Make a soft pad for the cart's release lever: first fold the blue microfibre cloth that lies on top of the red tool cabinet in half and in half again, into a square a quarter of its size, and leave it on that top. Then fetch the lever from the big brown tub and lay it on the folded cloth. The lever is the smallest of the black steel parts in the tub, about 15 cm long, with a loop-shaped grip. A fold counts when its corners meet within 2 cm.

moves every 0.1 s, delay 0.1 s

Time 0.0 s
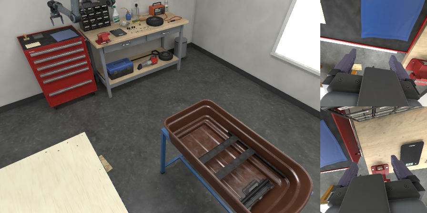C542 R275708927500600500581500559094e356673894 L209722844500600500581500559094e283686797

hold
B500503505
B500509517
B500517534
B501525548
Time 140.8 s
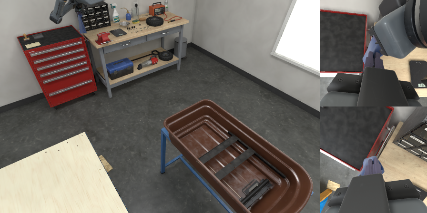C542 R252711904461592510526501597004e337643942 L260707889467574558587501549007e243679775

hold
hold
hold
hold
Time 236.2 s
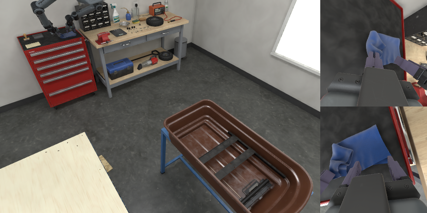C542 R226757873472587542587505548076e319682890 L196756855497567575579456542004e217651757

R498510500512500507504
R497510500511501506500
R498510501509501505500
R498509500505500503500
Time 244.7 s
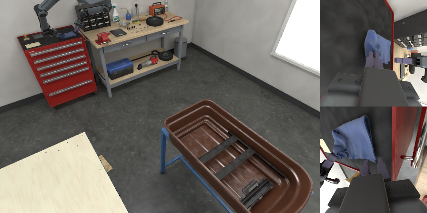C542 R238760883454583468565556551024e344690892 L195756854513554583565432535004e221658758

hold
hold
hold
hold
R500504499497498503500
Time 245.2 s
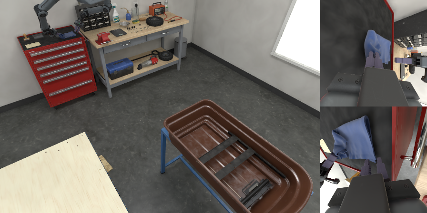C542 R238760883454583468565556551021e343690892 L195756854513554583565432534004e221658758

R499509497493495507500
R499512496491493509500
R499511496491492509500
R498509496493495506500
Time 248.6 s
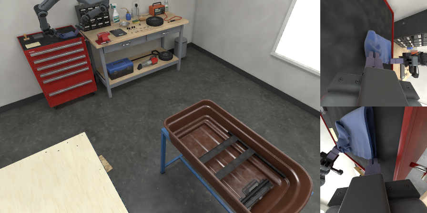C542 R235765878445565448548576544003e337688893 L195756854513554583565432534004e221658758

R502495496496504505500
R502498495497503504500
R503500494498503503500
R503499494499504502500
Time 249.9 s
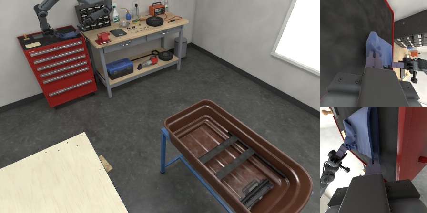C542 R237764874434556450545583534003e346692887 L195756854513554583565432534004e221658758

R498503500
R499502500
hold
hold
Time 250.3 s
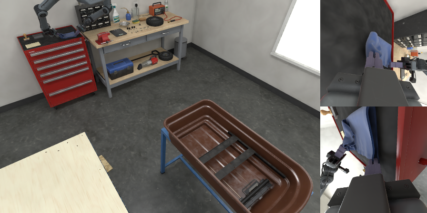C542 R236765874434556450545583534003e344692887 L195756854513554583565432534004e221658758

hold
R499499500499500500510
R499498500
R499498499
R500498499
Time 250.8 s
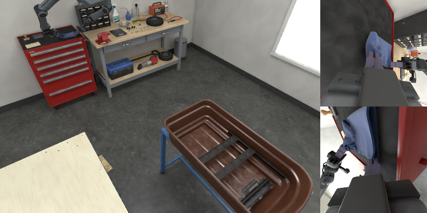C542 R236765873434556450545583533003e344692887 L195756854513554583565432534004e221658758

R502498501
R504499504
R507500505
R508499505
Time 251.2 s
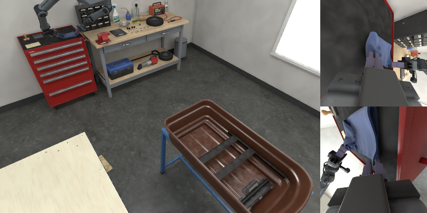C542 R237764874434556450545583533013e345692887 L195756854513554583565432534004e221658758

R506499503
R502500501
hold
hold
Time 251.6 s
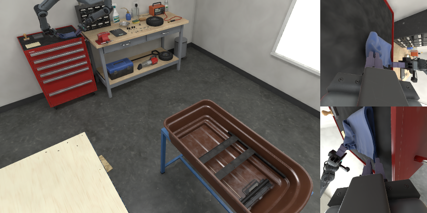C542 R239764875434556450545583533013e347692888 L195756854513554583565432534004e221658758

R501496501
R502491502501500500503
R502488502503502498500
R500488501505503496511
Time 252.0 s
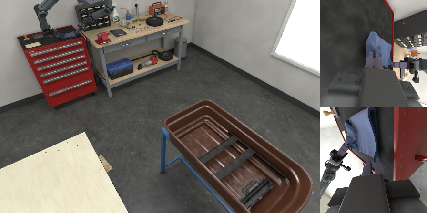C542 R239762876434556450545583534013e349692888 L195756854513554583565432534004e221658758

R497491500508505493500
R495493500511508491507
R494494499512509490500e507503490
R495495499512508490508
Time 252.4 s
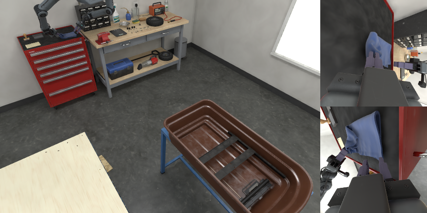C542 R238757876437570466557572540031e354694884 L195756854513554583565432534004e221658758

R494494501513508490500
R495494499513509490508
R495494499512509490500
R495494499512508490508
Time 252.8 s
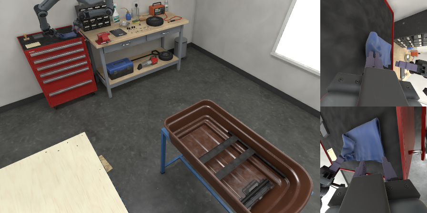C542 R236755876445582485571556544047e354694881 L195756854513554583565432534004e221658758

R493496498514507490500
R493499496514507490509
R493502494514506491500
R492504492515505491508
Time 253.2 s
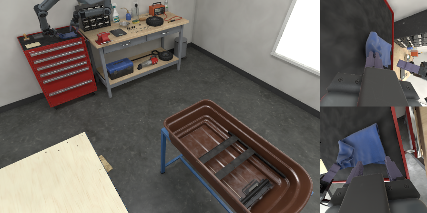C542 R233754875459590511584533544064e346693884 L195756854513554583565432535004e221658758

R491504492515505490500
R490504492515504491505
R492503493512503493500
R495501496508503495500
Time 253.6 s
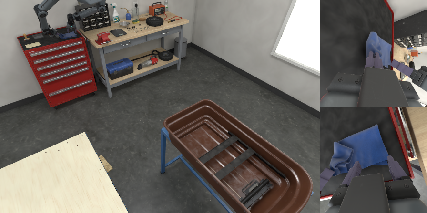C542 R229756871472590535590511543077e327687886 L195756854513554583565432534004e221658758

R498501498504501497500
hold
R500500500500500500500
hold
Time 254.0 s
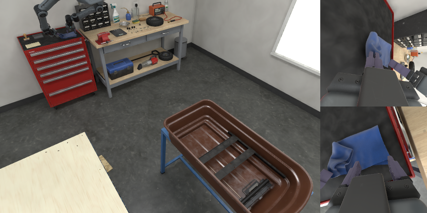C542 R228756870476588540591505542077e321685884 L195756854513554583565432534004e221658758

R500500499501500500500
R500502499504501502500
R500505499508503503500
R501507499512504504500
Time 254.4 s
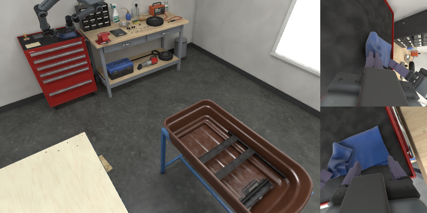C542 R228757870475586544591505541077e320685885 L195756854513554583565432534004e221658758

R500507500515505506497
R500508500516505506500
R500508500514504506500
R500508500509503504500
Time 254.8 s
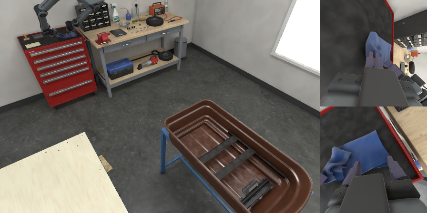C542 R228760870472574562593505536074e311681879 L195756854513554583565432534004e221658758

R500508501505501502500
R499508501
R500507501
R500504500
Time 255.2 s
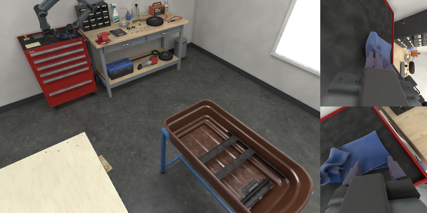C542 R228764870471566569594506534074e308680872 L195756854513554583565432535004e221658758

hold
hold
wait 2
R500501500
R500502500
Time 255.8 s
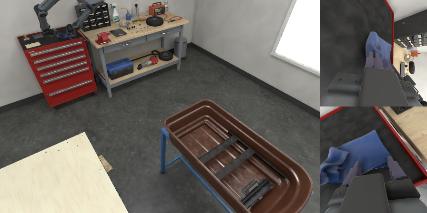C542 R228764870471566569594506534074e308680871 L195756854513554583565432534004e221658758

R500502500
R500502500
R500502500
R500502500
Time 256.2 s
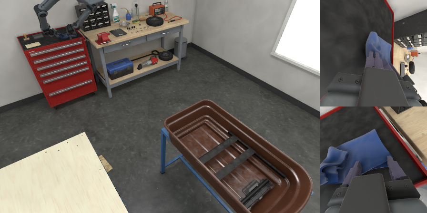C542 R228765870471566569594506534074e308680870 L195756854513554583565432534004e221658758

hold
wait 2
R500501500
R500502500
hold
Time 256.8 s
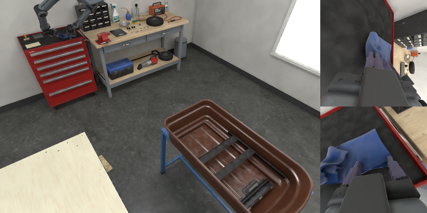C542 R228766870471566569594506534074e308680869 L195756854513554583565432534004e221658758

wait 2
R500502500499500500504
hold
R499502500500499500508
R498502499
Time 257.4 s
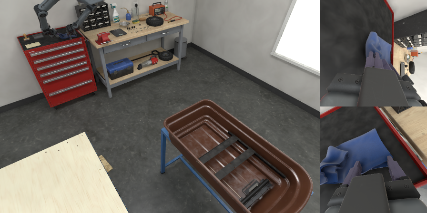C542 R228766870471567569594505534074e308680869 L195756854513554583565432534004e221658758

R498502499500499500506
R499502499499499501500
R499502500499499501504
R498502499499498501500
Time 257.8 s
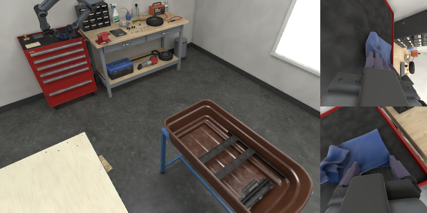C542 R227766870470566569593505536086e308679868 L195756854513554583565432534004e221658758

R498502499500498500504
R497502500
R498502500499499501500
hold
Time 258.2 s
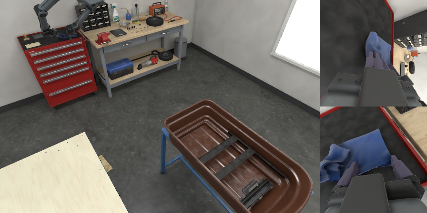C542 R226766869469566568593504538094e307679868 L195756854513554583565432534004e221658758

R499503500
hold
hold
hold
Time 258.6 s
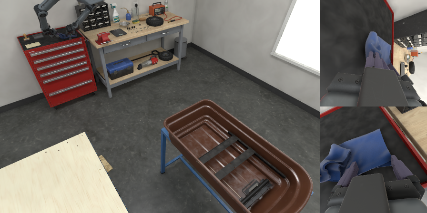C542 R225766869469566568592504538094e307679868 L195756854513554583565432534004e221658758

R500500500500500500500
R500500499499499501500e499499508
Re498498513
Re496497511
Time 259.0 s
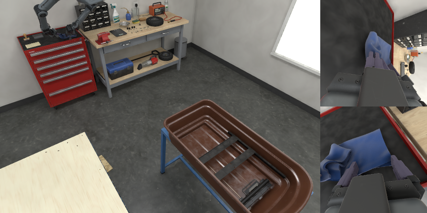C542 R225765869468566568592505538094e307679869 L195756854513554583565432535004e221658758

R500501501e495496509
Re494495507
R500501501499501499500
R500501500498503496500
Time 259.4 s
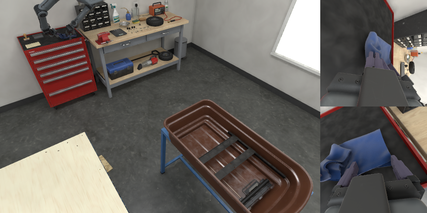C542 R225765869468566568592505539094e305677873 L195756854513554583565432535004e221658758

R501501498496506494500
R501500497493509493500
R501500497493509494500
R501500498494507496500
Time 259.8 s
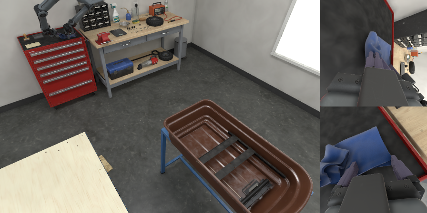C542 R226765868481574565596499529094e303676869 L195756854513554583565432534004e221658758

R502500499496504497500
R501500500
R500497500
R500494500
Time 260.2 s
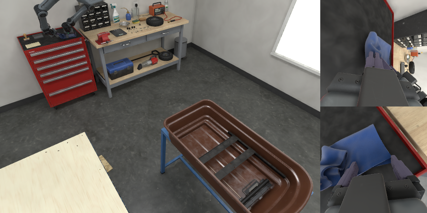C542 R226765868487577562597497524094e303675867 L195756854513554583565432534004e221658758

R501492501499499500500
R501490501496497500492
R502491503493494501500
R503491505490492501486
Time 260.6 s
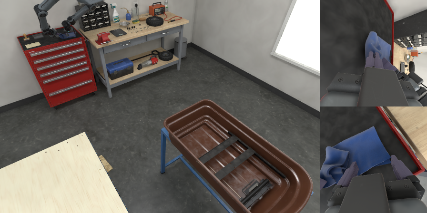C542 R226761868485580558596498527094e305677873 L195756854513554583565432534004e221658758

R504491506487490501500
R503490505486489502485
R503491505488490502500e524508522
R502493504491493502500e518506514 L500500500
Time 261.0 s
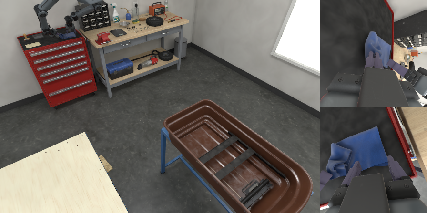C542 R228757870476588542592506540077e317682888 L195756854513554583565432534004e221658758

R500496503494496501500
R501499500
hold
hold
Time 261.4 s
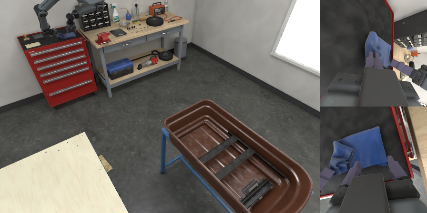C542 R228755871473591531588511546077e323684892 L195756854513554583565432534004e221658758

R499500501500499500496
R495500502500496500500
R490499504501493500486
R483498506501489499500
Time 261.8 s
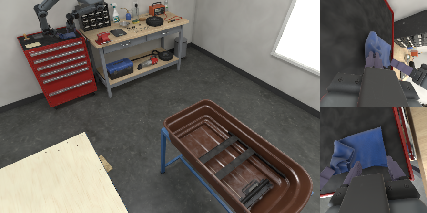C542 R227755872471591530586511549066e322684892 L195756854513554583565432535004e221658758

R478498508501485499489
R475498509501483499500
R476499508502482499495
R476501505502482498500
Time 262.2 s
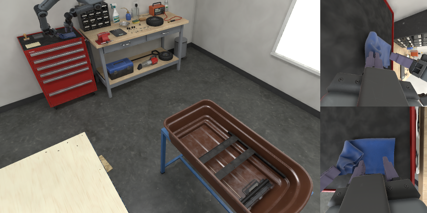C542 R217755875466591525573508568046e316680893 L195756854513554583565432534004e221658758

R477503502502482497495
R477504499502483497500
R479505498503484497500
R484504498502488497500
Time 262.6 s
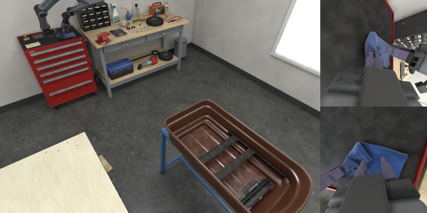C542 R207756876464592519552503585041e306674891 L195756854513554583565432534004e221658758

R490503499501492498500
R496502500501496499500
R499500500
hold
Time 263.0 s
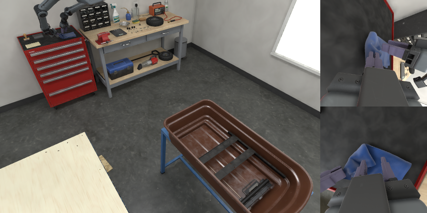C542 R203757875465592517542500591041e300670887 L195756854513554583565432534004e221658758

hold
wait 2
R497504498
R495509496
R494512494499500501500
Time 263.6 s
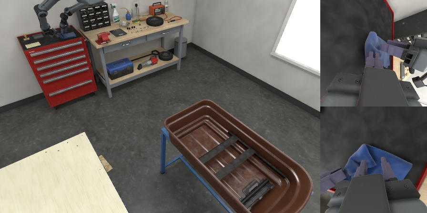C542 R202759875465592517543500590041e299669886 L195756854513554583565432534004e221658758

R496513496
R498512498
R499509499
R499505500
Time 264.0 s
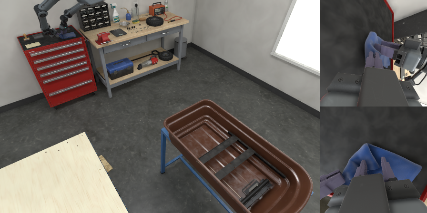C542 R201764873464592516543501590041e296667879 L195756854513554583565432534004e221658758

hold
hold
hold
R501500501500500499489
R501500501500500499479
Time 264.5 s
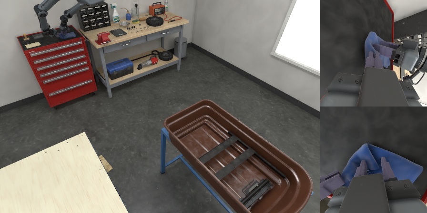C542 R200765873464592516543501590041e295667878 L195756854513554583565432534004e221658758

R501501502
R502501504500500500469
R503501505
R503501505501500500490
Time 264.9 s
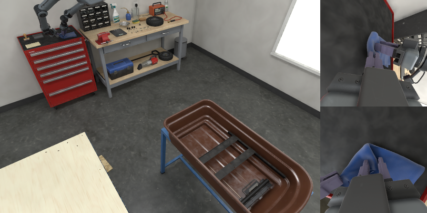C542 R201765874465592516543501590020e295667878 L195756854513554583565432534004e221658758

R503501504501500500493e501500505
R503501505500500500494
R502500505500500500492
R501501503500500500491
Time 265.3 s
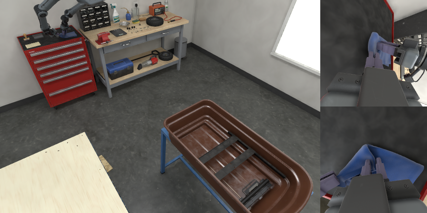C542 R202765876464592516543501590018e296667881 L195756854513554583565432534004e221658759

R501501501500500500491
R501501502500500500495
hold
hold
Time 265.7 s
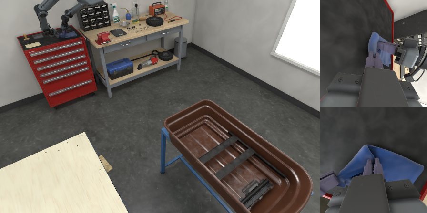C542 R202765876464592515542502591009e297668882 L195756854513554583565432534004e221658759

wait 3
R501501502
hold
hold
R502497504501500499500 L501497500
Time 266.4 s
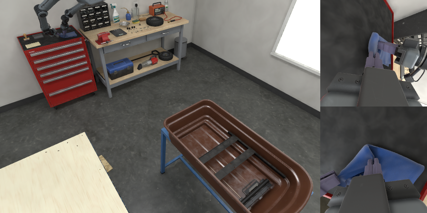C542 R202765876464592515542502591005e297668882 L195756854513554583565432534004e221658759

R502492506502498499500 L504494501
R504487510502496499500 L509490505
R506483512501494499500 L515488508499500501500
R508482514501492500500 L520489511498499503500
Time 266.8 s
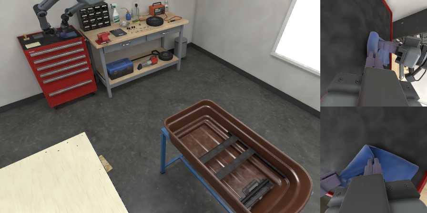C542 R203761878464592515539500592005e299668887 L197753856513554583565432534004e220656757

R509483514501490501500 L522490513498499504500
R508488511501492501500 L519493510498499503500
R505492508501494500500 L513495507499499502500
R502495503 L506497503
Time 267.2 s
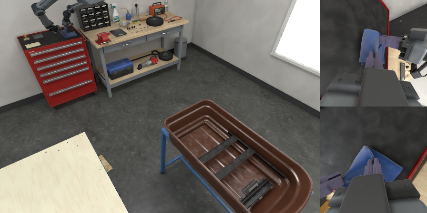C542 R207754884462591512528499596005e305669899 L206749861509557582567436538004e218653755

hold
R500500500
L500500500
hold
R503500502500499501500 L504500503
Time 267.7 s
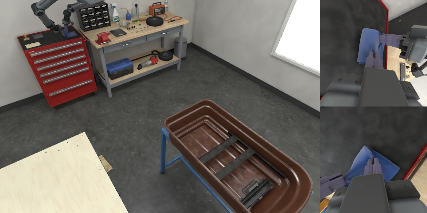C542 R207753884462592512525498597005e306669900 L208749862508557582568437538004e218653755

R507500505499498501500 L510501507499500501500e499499505
R513500511499496500500 L520502513499500502500e500501508
R518500516499494500500 L527502517499499502500e503505510
R521502517499494501500 L530505518499499502500e505508511
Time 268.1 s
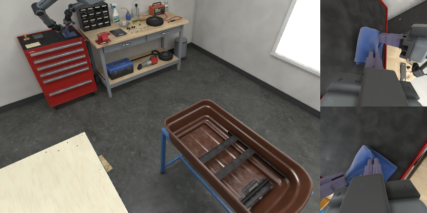C542 R210753887461591510522499598005e310670904 L212749865507558581569438538004e218654757

R521504516499494501500 L530506518499499502500e506510513
R519506514500494500500 L527508516499499502500e507510513
R518507513500495500500 L525508515499499502500
R515507510500496500500 L520508512
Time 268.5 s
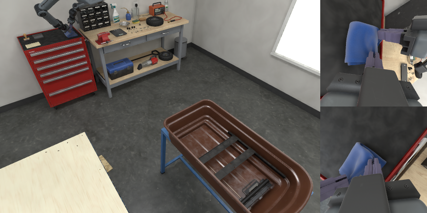C542 R219754894459591505513500599005e319670913 L225752873504559580570441540004e221658763

R511506508 L514506508499500501500
R504503504500499500500 L506503503
L502501501
R500500501
